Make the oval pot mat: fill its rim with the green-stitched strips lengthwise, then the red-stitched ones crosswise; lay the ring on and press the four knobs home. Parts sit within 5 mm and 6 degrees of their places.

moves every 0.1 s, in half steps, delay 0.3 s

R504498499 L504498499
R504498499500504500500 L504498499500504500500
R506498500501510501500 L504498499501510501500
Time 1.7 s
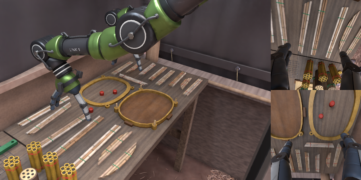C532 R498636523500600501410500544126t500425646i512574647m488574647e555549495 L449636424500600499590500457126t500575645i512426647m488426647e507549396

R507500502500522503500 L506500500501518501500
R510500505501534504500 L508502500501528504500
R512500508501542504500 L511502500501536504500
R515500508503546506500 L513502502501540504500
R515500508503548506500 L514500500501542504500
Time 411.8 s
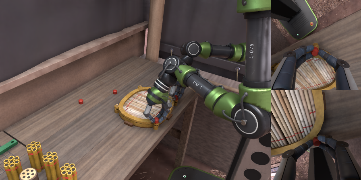C532 R558659490504600507565492575010t500486644i512513645m488513645e653598509 L530659446505600503409505458012t500514644i512486646m488485646e587599377

L499514499t500489496
R501512501 Li500511496m500513495
Ri500488496m500487495 Lt500488496m500514495
Lt500488495i500511496
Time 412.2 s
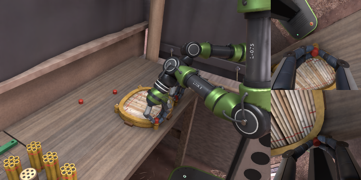C532 R558660490504600507565492575010t500486644i512513645m488513645e653598509 L530660446504600503409505458010t500513644i512486645m488485645e587599377

Rt500513495
Ri500488495
hold
hold
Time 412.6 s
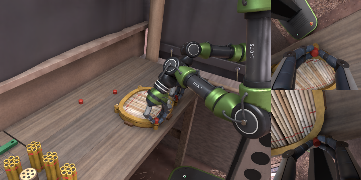C532 R558660490504600507565492575010t500486644i512513645m488513645e653599509 L530660446504600503409505459010t500513644i512487645m488485645e587599377

R503508500 L500504497
R503504500 L500500497
R503500500 L500498497
R503498500
R503496500 L501496499
R503496500
L501496499
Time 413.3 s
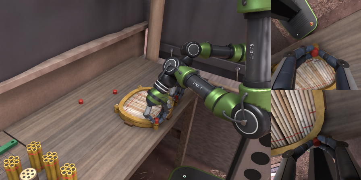C532 R558659490505600507565492575010t500486644i512513645m488513645e653599509 L530660446505600503409505458010t500513644i512486645m488485645e587599377

hold
Rt500513496i500490496m500489496
Lt500489496
hold
Rt500512495m500490496
R501498501t500510496i500492497m500491497 Lt500490496i500510497m500513495
R501496501m500492497 L500496500
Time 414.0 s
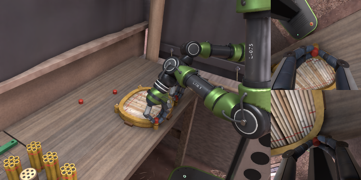C532 R558659490505600507565492575011t500485645i512513646m488513645e653598509 L530660446505600502409505458010t500513644i512487646m488485646e587599377

R501494499t500509496 L500494500
R501494499i500493497 L500492500t500491496i500509496m500512495
R501492499 L500492500t500491497i500508497
Rt500510496i500492497 Lm500511496
Rt500511496m500491497 Lt500491497i500507497
Rt500512496
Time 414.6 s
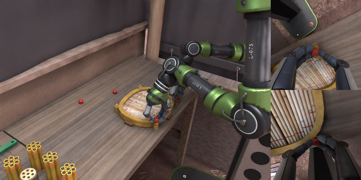C532 R558658490505600507565491575011t500485645i512513646m488513645e653598509 L530659446505600502409505458010t500514644i512487646m488486646e587599377

Lt500491497m500510496
Lt500492497
Li500506497
Rt500510497m500492497
R503496500t500509497i500492497 L501496499
R503494500i500493497m500493497 L501492499
R503492500t500508497
R503492500i500494497m500494497 L504490499
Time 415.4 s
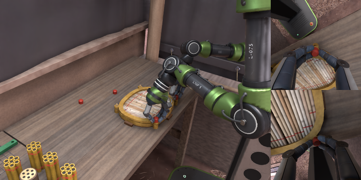C532 R558658490505600507565491575011t500485645i512513646m488513646e653598509 L530659446504600502409505458011t500514645i512487646m488486646e587599377

Rm500494498
hold
R503496500t500509497 Lt500490497i500507498
hold
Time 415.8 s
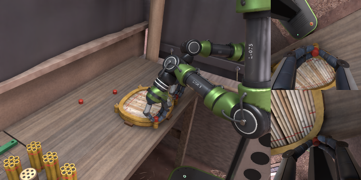C532 R558657490505600507565492575012t500484645i512513646m488513646e653598509 L530658446504600503409505458011t500514645i512487645m488486646e587599377

hold
R503500500 L503500497
R504504499 L503504497t500492497i500505498m500509496
R504508499 L503506497t500493497i500504498
R504512499 L503510497t500494497m500508497
R503512500 L503510497
R503510500t500507497i500495498m500495498 L501508499t500496499i500503499m500506498
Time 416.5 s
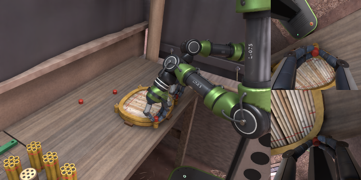C532 R558657490505600507565492575012t500484645i512513645m488513646e653598509 L530658446504600503409505458011t500514645i512487646m488486646e587599377

Rt500502499i500498499m500498499 Lt500498500i500501500m500502499
Rt500499500i500501500m500501500 Lt500501500i500499500m500499500
Rt500498500i500502500m500502500 Lt500502500i500498500m500498500
Rt500497500i500504500m500504500 Lt500504500i500497500m500497500
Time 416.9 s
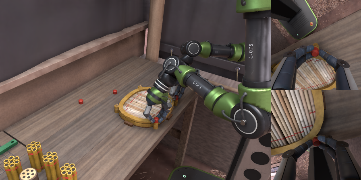C532 R558659490505600507565492575012t500484645i512513645m488513646e653598509 L530659446505600502409505458012t500515645i512486646m488485646e587599377

Rt500496500i500505500m500504500 Lt500504500i500496500m500496500
Rt500493500i500508500m500508500 L503500500t500508500i500492500m500492500
Rt500493501i500506501 Lm500494500
Rt500493501i500505501m500506501 Lm500497500
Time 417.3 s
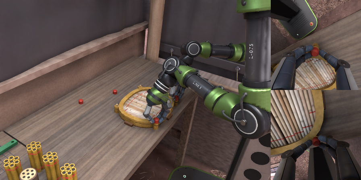C532 R558659490505600507565491575018t500481645i512516645m488516646e653598509 L530659446504600502409505458018t500518645i512483646m488482646e587599377

L500500500
Rt500496500
Rt500496500
hold
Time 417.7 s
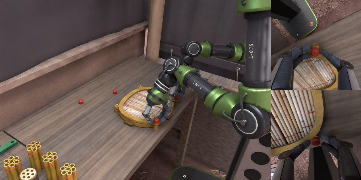C532 R558659490505600507565492575031t500475645i512523646m488523647e653598509 L531659446505600502409505458031t500525645i512476646m488476646e587599377

hold
Rt500499501
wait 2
R500492500 L500490500
R500484500t500500501 L500482500
R500472500 L500470500
R499466501t500502500 L499466501
R489470502t500502499 L486470505
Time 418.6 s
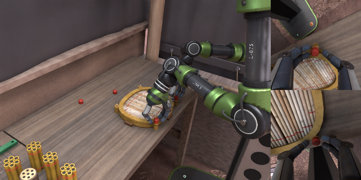C532 R558658490505600507565491575034t500473646i512524646m488524647e653598509 L530659446505600502409505458031t500525645i512476646m488476646e587599377

R474478508499500501500 L470478515
R452488513 L445486527499500501500
R432494518 L425492537
R417496523496500501500 L410496544499502501500
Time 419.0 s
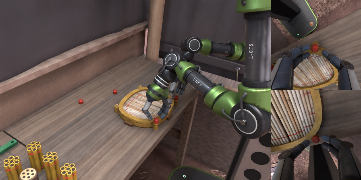C532 R557654490505600507565492575032t500475646i512524646m488524647e652599508 L529654447504600503409505458031t500525645i512476646m488476646e587599379

R411498526 L400498545500502503500
R411498528496500501500 L398498546
R411500528497500503500 L398500546498502504500
R413500527497500503500 L399500548
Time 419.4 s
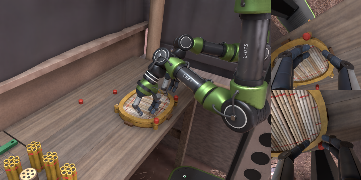C532 R546653494504600505565493576031t500475645i512524646m488524647e641602505 L516653453504600502409505459031t500525645i512476646m488476646e582603391

R414500526 L401500549
R413500524497500503500 L402498551498500504500
R413500524497500503500 L402498551
R413500524497500503500 L402500548500500506500
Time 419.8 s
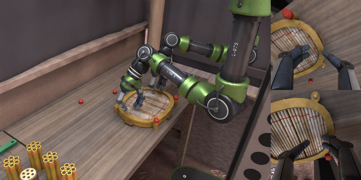C532 R532653498503600503565495576031t500475645i512524646m488524647e627604505 L500653460503600501409503459031t500525645i512476646m488476646e572605403

R414498526497500503500 L402500545
R414498526496500504500 L401500544501502504500
R413500527 L401498544500502503500
R413504527 L401500546500502503500
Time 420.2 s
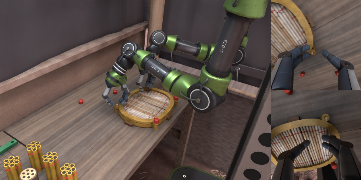C532 R518654502503600502565497576031t500475645i512524646m488524647e614605505 L485654468501600501409502460031t500525645i512476646m488476646e561604414

R413510524 L404506547
R414516523 L402514548500502503500
R414522523 L402520548
R417524523 L402522548
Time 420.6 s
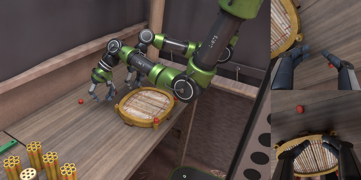C532 R504654506502600500565499576031t500475645i512524646m488524647e601603507 L469654475501600500408501460031t500525645i512476646m488476646e549601424

R419526522 L407524547
R430530519 L417530540
R446536515 L431534532
R467536509 L456536520
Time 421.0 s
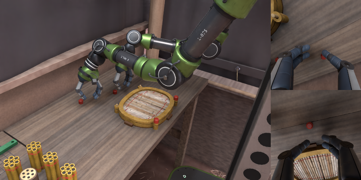C532 R491658509502600500565499576031t500475645i512524646m488524647e587599510 L453658483500600500408500461031t500525645i512476646m488476646e536594434

R484532504 L478532509
R497526500 L497528503
R501520499 L501524499
R503514497
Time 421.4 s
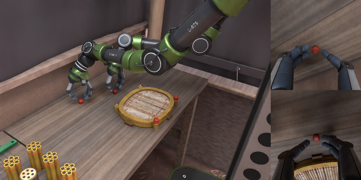C532 R483664511502600500565499576031t500475645i512524646m488524647e580596511 L444664487500600500408500461031t500525645i512476646m488476646e526586441

R501508499 L501508499
hold
hold
hold
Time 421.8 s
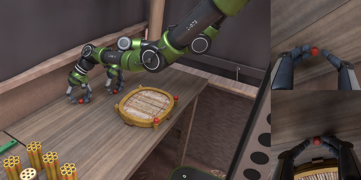C532 R483667511501600500565499576031t500475645i512524646m488524647e579596511 L444667487500600500408500461031t500525645i512476646m488476646e525586442

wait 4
L504496499
hold
hold
hold
